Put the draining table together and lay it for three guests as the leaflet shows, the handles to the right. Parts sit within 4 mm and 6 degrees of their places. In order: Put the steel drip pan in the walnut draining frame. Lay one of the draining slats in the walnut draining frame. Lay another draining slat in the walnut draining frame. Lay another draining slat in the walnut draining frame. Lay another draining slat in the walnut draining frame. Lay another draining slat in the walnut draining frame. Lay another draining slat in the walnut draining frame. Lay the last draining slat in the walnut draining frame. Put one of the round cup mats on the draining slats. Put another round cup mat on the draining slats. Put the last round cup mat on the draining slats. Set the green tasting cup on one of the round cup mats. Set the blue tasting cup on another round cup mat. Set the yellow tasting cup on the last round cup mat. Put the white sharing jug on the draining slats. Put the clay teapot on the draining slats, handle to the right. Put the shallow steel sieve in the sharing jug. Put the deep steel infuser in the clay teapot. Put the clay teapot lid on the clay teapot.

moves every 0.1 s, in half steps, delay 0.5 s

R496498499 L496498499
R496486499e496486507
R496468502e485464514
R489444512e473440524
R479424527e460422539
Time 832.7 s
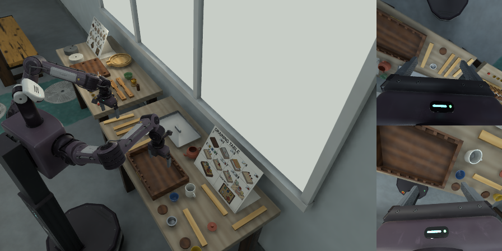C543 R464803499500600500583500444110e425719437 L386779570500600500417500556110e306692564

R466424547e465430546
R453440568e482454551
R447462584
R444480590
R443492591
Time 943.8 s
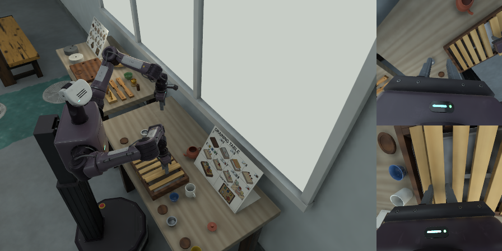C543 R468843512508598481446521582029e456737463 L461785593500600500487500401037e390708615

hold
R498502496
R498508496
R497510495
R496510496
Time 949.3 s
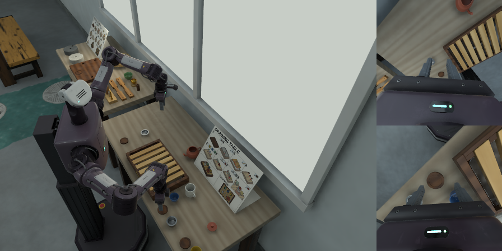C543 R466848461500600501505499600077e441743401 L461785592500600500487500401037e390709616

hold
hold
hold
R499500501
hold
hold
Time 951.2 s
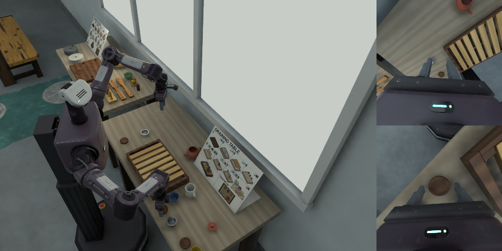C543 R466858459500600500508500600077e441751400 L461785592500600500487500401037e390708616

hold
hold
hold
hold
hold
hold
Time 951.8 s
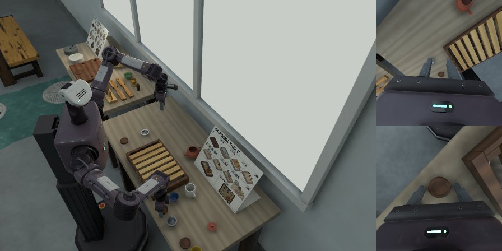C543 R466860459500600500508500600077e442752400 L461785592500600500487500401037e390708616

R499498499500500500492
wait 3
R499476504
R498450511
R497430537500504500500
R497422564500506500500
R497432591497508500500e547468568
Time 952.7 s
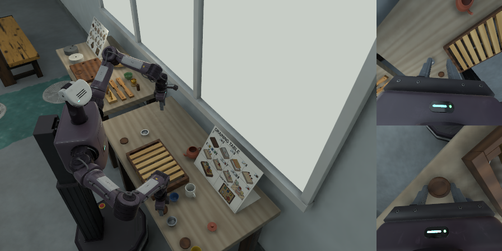C543 R466860459500600500508500600057e442752400 L461785592500600500487500401037e390708616

R497450609499510501500e555474592
R496470619500510500500e553474609
R493484622500512500500e545474615
R492492621500512500500
R495496621501512499500
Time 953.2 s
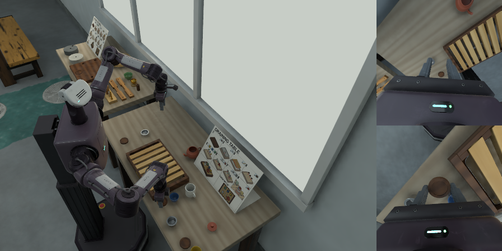C543 R466846467500600501511499599057e443747403 L461785592500600500487500401037e390708616

R495500621503512500500e514496620
R496502619503510500500e503490623
R495502611501510499500e495504614
R494504597501510499500
R497504570501506499500
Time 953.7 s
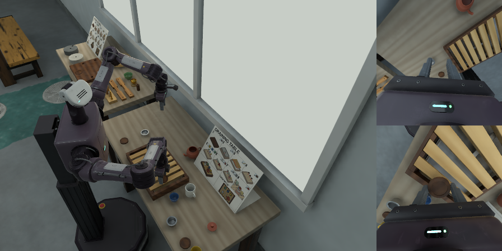C543 R465838499500600499521501598057e456741432 L461785593500600500487500401037e390709615

R497504546501504499500
R497506524
R498506511
hold
hold
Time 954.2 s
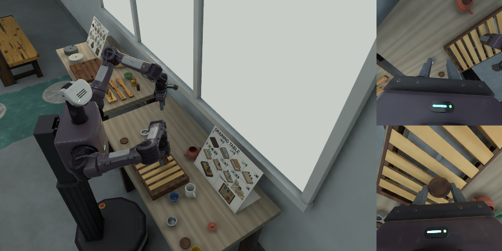C543 R464839531500600499531501595057e457741463 L461785593500600500487500401037e390709616

hold
hold
hold
R500498494
hold
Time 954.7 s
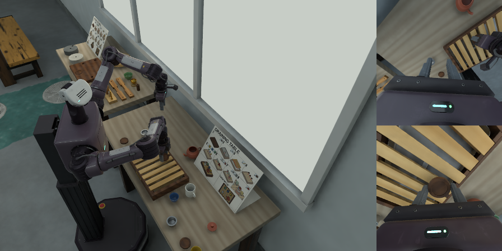C543 R464841539500600500533500594057e455744470 L461785593500600500487500401037e390708615

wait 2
R499508499
R500516497
R500520497
R498518496
R498512496
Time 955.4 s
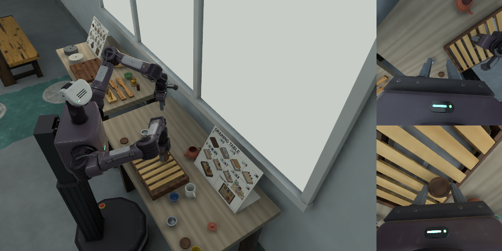C543 R464841538500600500533500594057e456744470 L461785593500600500487500401037e390709615

R500506497
R499502499
hold
hold
hold
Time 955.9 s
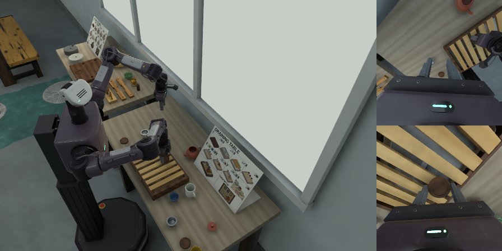C543 R464845538500600500533500594057e456746470 L461785593500600500487500401037e390709615

hold
R499502499
R499504499501500501515
R497502497501500501513
hold
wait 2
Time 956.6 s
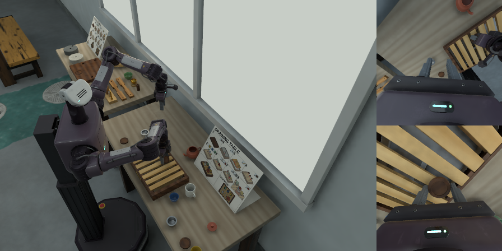C543 R464846538500600500533500594057e456747471 L461785593500600500487500401037e390709615

hold
hold
hold
R500484497
R501470490500502500500
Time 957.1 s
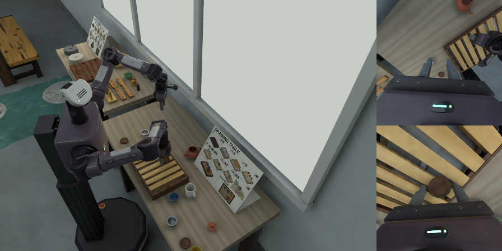C543 R464847538500600501533500594070e456747470 L461785593500600500487500401037e390709615

R507472458
R517482424500504500500
R526488398500506500500e511480416
R530492385500508500507
R528498381499508501500
R528500381499506501500
R527500382500506500500
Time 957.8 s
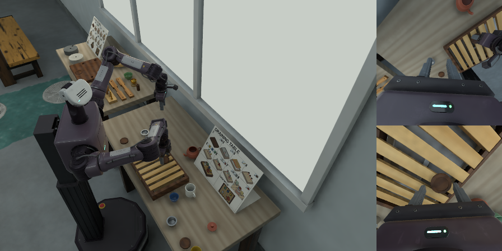C543 R465842535500600500534500594070e457744466 L461785593500600500487500401037e390708615

R530498382500508500500
R530498382500508500500e472490417
R528500381500506500500
R530500382499506499500
R530502382497506500500
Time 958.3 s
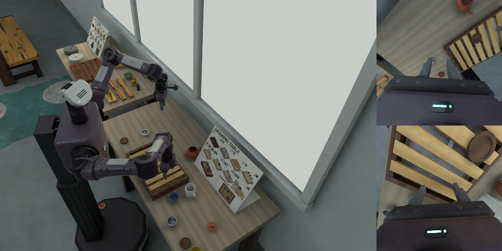C543 R473841507500600500539500592070e457741439 L461785592500600500487500401037e390709615

R530502382500508500500
R528504384500508500500e463502446
R528506384500508500500e466510454
R530508385499506499500e469522459
R528512384499506499500
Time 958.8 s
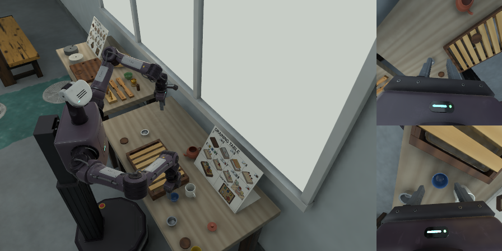C543 R482841472500600500546500589077e449739413 L461785592500600500487500401037e390709616

R529514386500508500500
R525520396500506500500
R522526412499506499500e498522496
R515526441e503520500
R506524466e509516508
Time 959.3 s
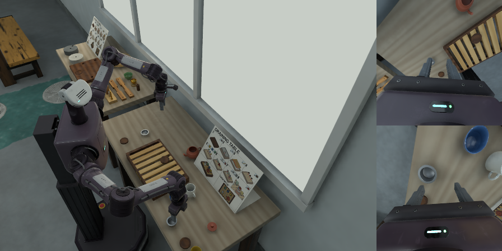C543 R491843439500600500552500586077e438742397 L461785592500600500487500401037e390709616

R503516484e510510509
R501510496e509510508
hold
R494502500500502500500
hold
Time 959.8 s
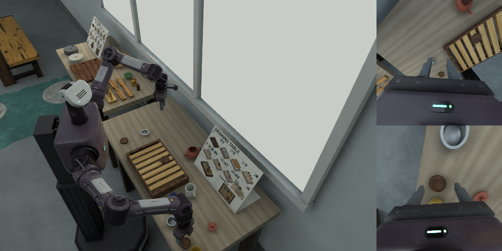C543 R498849414500600501556500583077e434747393 L461785592500600500487500401037e390709616

hold
R499496501
hold
hold
hold
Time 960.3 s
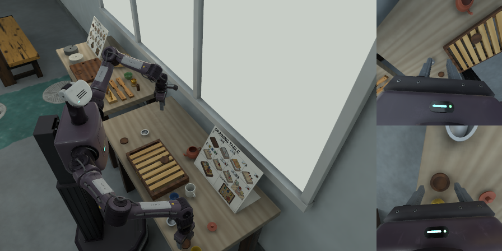C543 R499852411500600500557500582077e434749393 L461785592500600500487500401037e390709616

R497498503
hold
R497498503
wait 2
R499508501
R499520501
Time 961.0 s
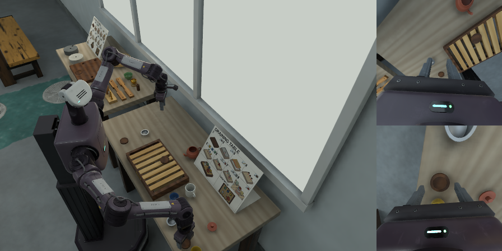C543 R499852412500600500557500582077e434749393 L461785592500600500487500401037e390709616

R499526501
R499524501
R499518501
R497512500
R497506500
R497502500
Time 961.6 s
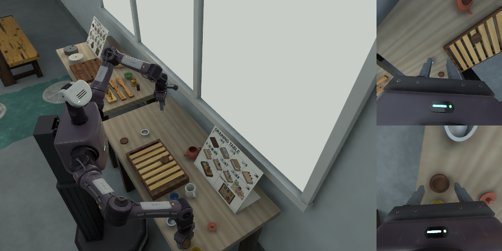C543 R499854412500600500557500582077e435750394 L461785592500600500487500401037e390709615

hold
hold
R499498501500500500474
hold
hold
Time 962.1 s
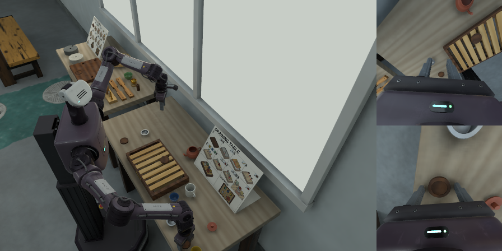C543 R499859412500600500557500582077e436752395 L461785592500600500487500401037e390709616

R497498500
hold
hold
hold
hold
R497498500499500499492
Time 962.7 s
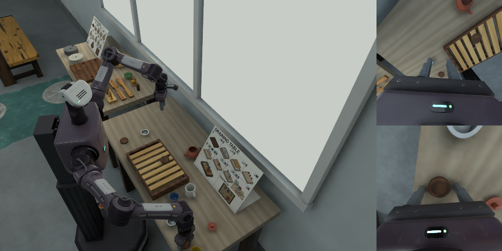C543 R499860412500600500557500582077e437752395 L461785592500600500487500401037e390709616

hold
hold
R496478504
R495456512
R494436534
R487428560
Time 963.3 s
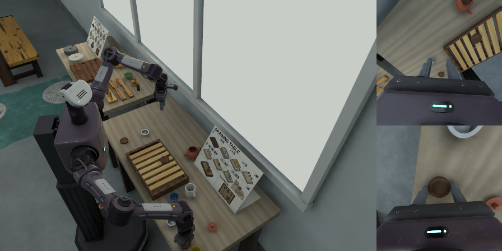C543 R499860412500600500557500582057e437752395 L461785592500600500487500401037e390709615

R481436585
R476452599e523478526
R477466608
R475476609
R474484611
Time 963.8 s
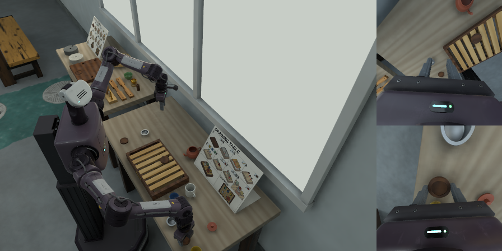C543 R498852415501600500557500582057e435749393 L461785592500600500487500401037e390709615

R474490611
R476494612e545492561
R476496612
R476498612
R474500613
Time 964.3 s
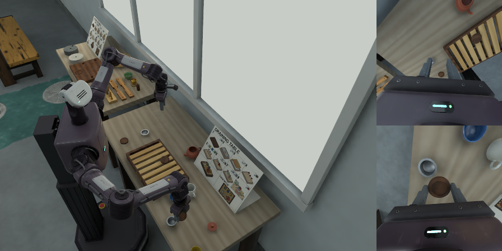C543 R493839442500600499557500582057e439744398 L461785592500600500487500401037e390709615

R476498612e535484587
R475500609e530482593
R475500609
R475502606
R479504596
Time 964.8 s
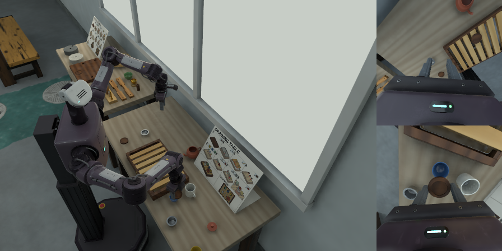C543 R487838470500600499557500582057e450743414 L461785592500600500487500401037e390709615

R482504580
R485504556
R489504536
R494504519
R495504509
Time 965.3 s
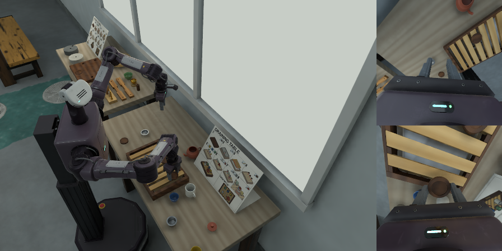C543 R480839504500600499557501582057e458742439 L461785593500600500487500401037e390709615

R497502503
hold
hold
hold
hold
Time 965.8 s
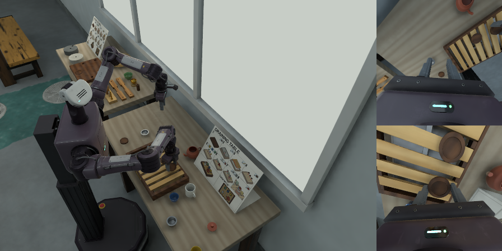C543 R476840519500600499557500582057e459745452 L461785593500600500487500401037e390709615

hold
R500498494
R498500493
hold
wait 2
R500506497
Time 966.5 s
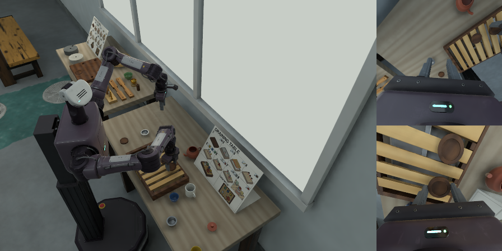C543 R476841520500600500557500582057e459745453 L461785593500600500487500401037e390709615

R500516497
R498520496
R498518496
R499512499
R497506500501498501500
hold
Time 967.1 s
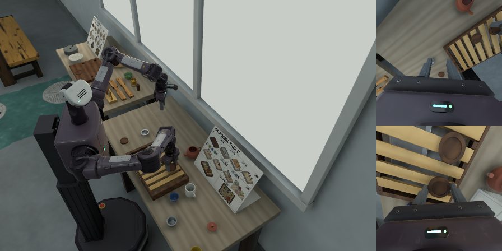C543 R476842519500600500557500582057e459746453 L461785593500600500487500401037e390709615

hold
R498498496
hold
hold
hold
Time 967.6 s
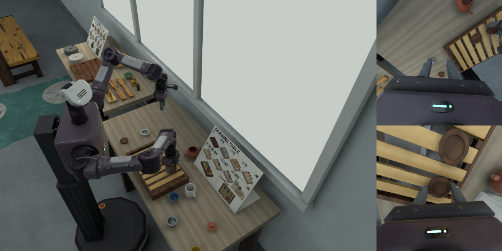C543 R477846519500600500557500582057e459748453 L461785593500600500487500401037e390709615

R499502499
R499504499500500500514
R499504499500500500513e499498510
hold
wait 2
R498498496
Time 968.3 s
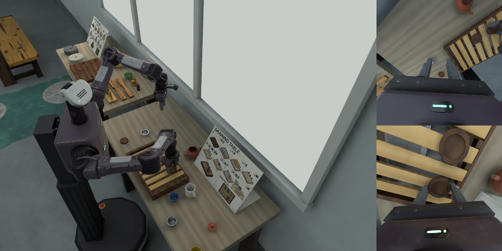C543 R477846519500600500556500583057e459748453 L461785593500600500487500401037e390709615

hold
hold
hold
R487484502501502499500
R473470506501506499500
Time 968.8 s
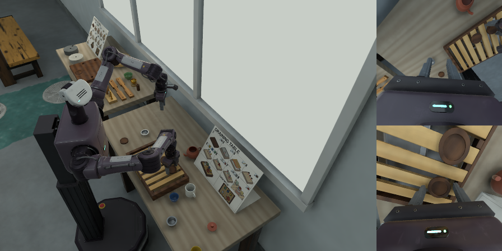C543 R477847519499600500556500583070e459748454 L461785593500600500487500401037e390709616

R446468513500512500500e498478506
R418474521500516500507e496474520
R401484524500518500500e497488521
R395492528500520500500e496492531
R397500526499520501500e493488544
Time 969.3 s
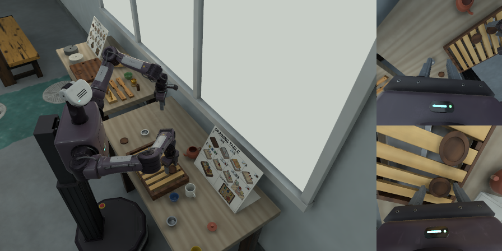C543 R475845520500600501557499582070e459747453 L461785593500600500487500401037e390709616

R400502526499520501500
R409504521500518500500
R426506517500514500500e494506537
R450510512500510500500e492494533
R471510506500506500500e493492523
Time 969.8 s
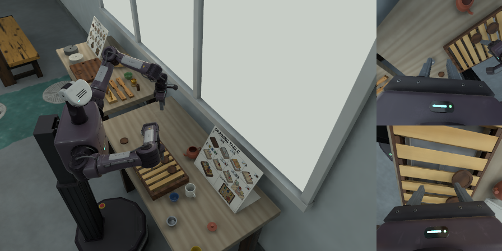C543 R451840526500600500570499571077e458742457 L461785593500600500487500401037e390709616

R486506501e498498509
hold
hold
hold
hold
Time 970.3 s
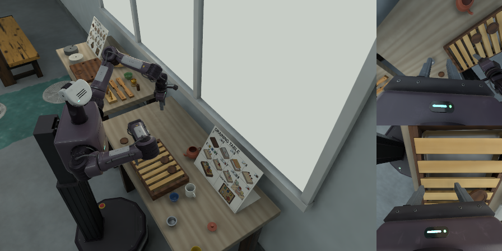C543 R432842531501600500579500561077e456742469 L461785593500600500487500401037e391708615

B501500506
B502501516
B502503527
B503504537
R497498500500500500500 B505504546
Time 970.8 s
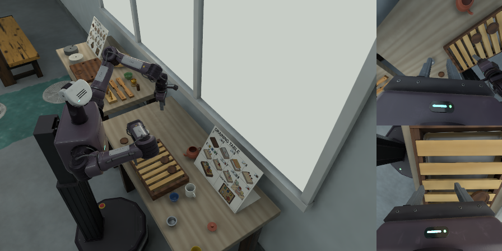C543 R431843532500600500579500561077e455742470 L461785593500600500487500401037e391709615

B506505555
B506506562
B506506568
B507506573
B507507576
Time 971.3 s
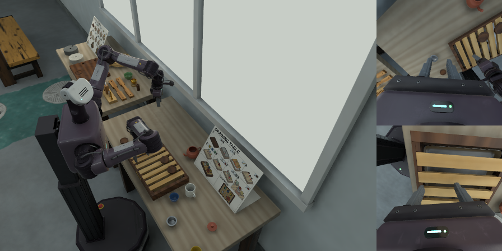C543 R429843538500600500575500567077e458742479 L455785601500600500495500400037e382709619

B507507577
B507507577
B507507575
B507507571
B507506567
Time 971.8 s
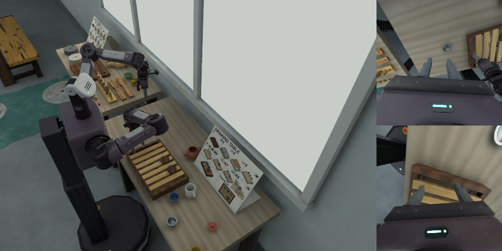C543 R419843561500600500554500584077e464742507 L427785628500600500522500402037e356709625

B506506561
B505505553
B504504544
B503503534
B502502524
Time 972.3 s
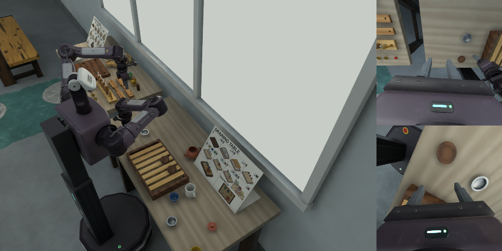C543 R403843580500600500528500596077e460742542 L391785647500600500549500413037e323709624

B501501513
hold
hold
R496512504500498500500 B500500500
R492526509
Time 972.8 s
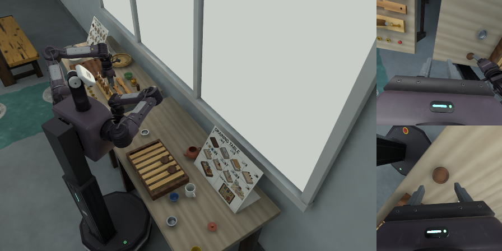C543 R390843590500600500510500599077e453742564 L367785653500600500563500423037e303709618

R492536506500498500500
R496538502
R500528497
R503514497
R503506497
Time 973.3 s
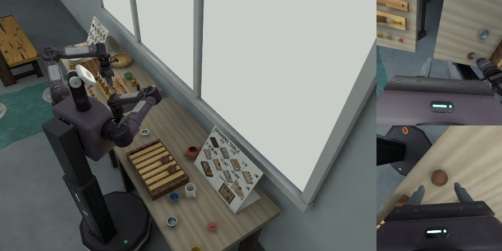C543 R389845591500600500508500600077e451743567 L365785653500600500564500423037e300709617

R500502497
hold
hold
hold
hold
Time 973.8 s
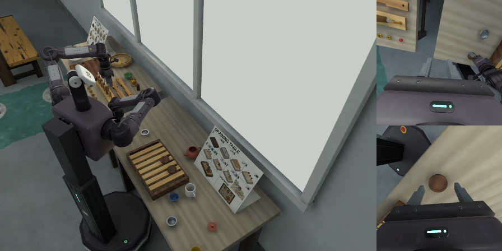C543 R388852592500600500508500600077e449748568 L365785654500600500564500423037e300709617

R502508494
R504520493
R502526494
R501526496
R501520496
R501512496
